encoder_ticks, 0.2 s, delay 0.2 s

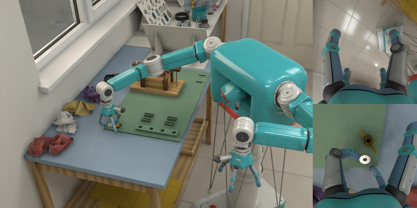R joints 65 42 -53 42 73 -84 11, 604 -396 16, 0 0 -100, 100 -3 0, 36, tips 0 -24 111, 96 0 108, 0 25 111, -93 0 111. L joints 66 92 -52 117 -77 93 -18, 384 397 216, 0 0 -100, 51 -86 0, 126, tips 0 73 123, 73 0 123, 0 -73 123, -73 0 123. Torso joints 403. Base. Camera 1036 1162 1224, -34 -75 -57, -89 45 -6
2787,2525,1445,2527,2875,1093,2178,36,0,-24,111,96,0,108,0,25,111,-93,0,111,2801,3096,1453,3375,1171,3103,1848,126,0,73,123,73,0,123,0,-73,123,-73,0,123,403,0,0,2048

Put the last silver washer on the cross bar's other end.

2786,2515,1445,2511,2872,1101,2170,36,0,-24,111,97,0,108,0,25,111,-96,0,108,2801,3096,1453,3375,1171,3103,1848,126,0,73,123,73,0,123,0,-73,123,-73,0,123,403,0,0,2048
